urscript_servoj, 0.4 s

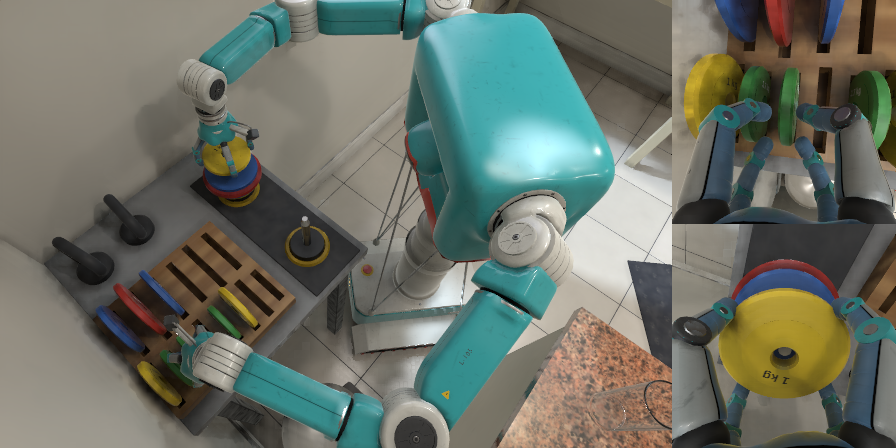R joints 84 32 -65 70 84 -94 36, 556 -119 898, 1 0 -100, 95 30 1, 103, tips 0 -58 124, 58 0 123, 0 59 123, -58 0 123. L joints 52 56 -41 82 -109 64 -61, 620 322 846, 45 -25 -86, -6 -97 25, 34, tips 0 24 123, 24 0 123, 0 -24 123, -24 0 124. Torso joints 379. Base. Camera 382 499 1670, -7 -47 -88, -99 11 2
servoj([1.4668, 0.5513, -1.1345, 1.2167, 1.4598, -1.6424, 0.6318]) # right
rq_move(46) # right
set_thumb([0.000, -0.058, 0.124]) # right
set_index([0.058, 0.000, 0.123]) # right
set_middle([0.000, 0.059, 0.123]) # right
set_ring([-0.058, 0.000, 0.123]) # right
servoj([0.9098, 0.9724, -0.7161, 1.4334, -1.8971, 1.1206, -1.0620]) # left
rq_move(185) # left
set_thumb([0.000, 0.024, 0.123]) # left
set_index([0.024, 0.000, 0.123]) # left
set_middle([0.000, -0.024, 0.123]) # left
set_ring([-0.024, 0.000, 0.124]) # left
set_torso([0.379])
set_base([0.000, 0.000, 0.0000])

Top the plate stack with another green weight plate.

servoj([1.4350, 0.5401, -1.1458, 1.2161, 1.4341, -1.6118, 0.6316]) # right
rq_move(76) # right
set_thumb([0.000, -0.030, 0.122]) # right
set_index([0.013, -0.004, 0.116]) # right
set_middle([-0.001, 0.016, 0.117]) # right
set_ring([-0.013, -0.004, 0.116]) # right
servoj([0.9115, 0.9172, -0.7417, 1.3695, -1.9260, 1.0817, -1.0783]) # left
rq_move(184) # left
set_middle([0.000, -0.025, 0.123]) # left
set_base([0.000, 0.000, 0.0003])
